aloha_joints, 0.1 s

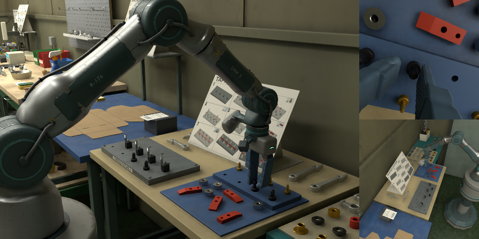R joints 9 48 83 4 48 -6, 662 -83 44, 0 5 -100, 10 99 5, 27. Torso joints 225. Base. Camera -197 -820 560, 60 75 -28, 78 -63 -3
[0.150, 0.846, 1.456, 0.067, 0.846, -0.097, 0.30, 0.225, 0.000, 0.000, 0.000]

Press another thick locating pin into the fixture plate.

[0.152, 0.860, 1.457, 0.068, 0.829, -0.100, 0.30, 0.225, 0.000, 0.000, 0.000]
